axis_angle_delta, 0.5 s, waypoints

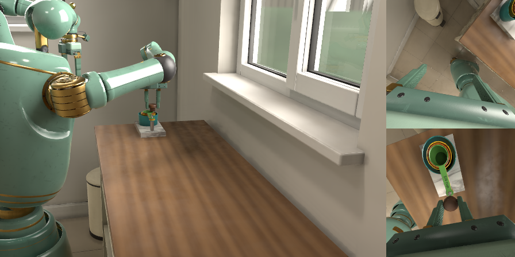R 565 4 132, 0 -1 -100, 89 -46 0, 32. L 366 303 246, 0 0 -100, 0 -100 0, 110. Base. Camera -349 -1294 541, 63 72 -30, 76 -65 3

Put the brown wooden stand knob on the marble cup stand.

right position: 0.1 0.5 -0.8; rotation: 0.11 -0.03 0.99 2.6; gripper: 2.5
left position: 0.0 0.0 0.0
base: 0.0 0.0 0.0
